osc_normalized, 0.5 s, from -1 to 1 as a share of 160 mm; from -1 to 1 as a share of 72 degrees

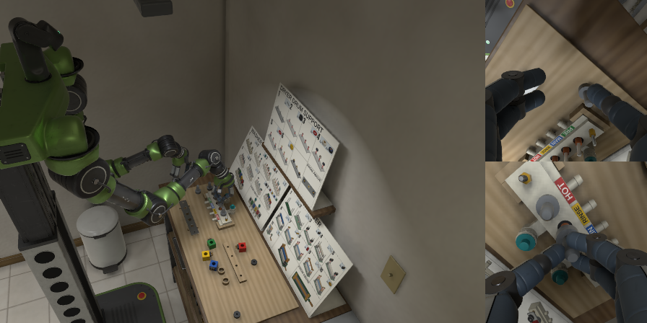R 589 44 111, -8 6 -100, -86 50 9, 1, tips 0 -9 145, 12 9 147, -12 11 147. L 459 235 124, 0 -1 -100, 82 57 0, 39, tips 0 29 146, 12 -27 146, -12 -27 146. Base. Camera 172 -1090 1353, 31 70 -65, 92 -38 4

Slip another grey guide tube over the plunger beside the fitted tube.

[0.000, 0.005, -0.094, 0.000, 0.000, 0.000, 1.00, 0.000, 0.000, 0.000, 0.000, 0.000, 0.000, 0.000, 0.000, 0.000, 0.000, 0.000, 0.000, 0.000, 0.000, 0.000, 0.38, 0.000, 0.000, 0.000, 0.000, 0.000, 0.000, 0.000, 0.000, 0.000, 0.000, 0.000, 0.000]
